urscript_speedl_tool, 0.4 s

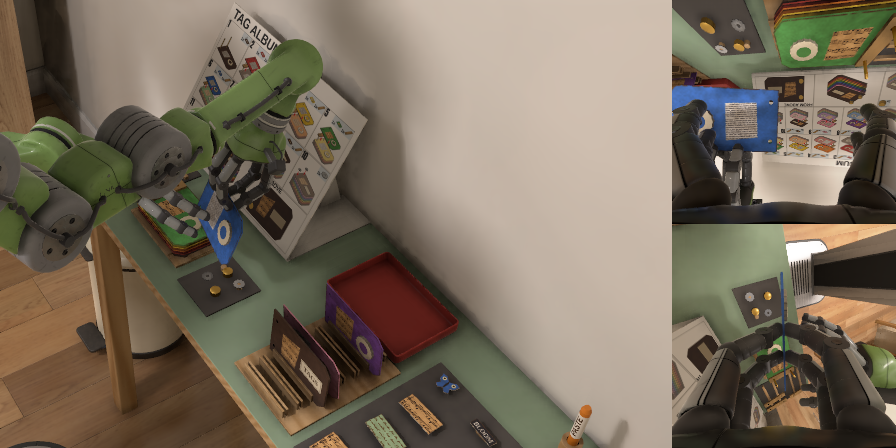R -92 1054 1136, -37 91 -17, -83 -41 -37, 0, tips 19 -6 145, 18 6 146, -18 6 146, -18 -6 146. L -176 1094 1188, 71 61 35, -45 1 89, 126, tips 18 89 138, 18 -89 137, -18 -89 137, -18 89 137. Base. Camera 1239, 5 70 72, 100 -8 0

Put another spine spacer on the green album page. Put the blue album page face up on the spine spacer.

speedl(in_tool([-0.098, 0.036, -0.001, 0.00, 0.00, 0.00]), a=5) # right
rq_move(255) # right
set_thumb([0.000, 0.000, 0.000]) # right
set_index([0.000, 0.000, 0.000]) # right
set_middle([0.000, 0.000, 0.000]) # right
set_ring([0.000, 0.000, 0.000]) # right
speedl(in_tool([-0.027, -0.081, -0.026, 0.06, -0.51, 0.09]), a=5) # left
rq_move(0) # left
set_thumb([0.000, 0.000, 0.000]) # left
set_index([0.000, 0.000, 0.000]) # left
set_middle([0.000, 0.000, 0.000]) # left
set_ring([0.000, 0.000, 0.000]) # left
set_base([0.000, 0.000, 0.000])
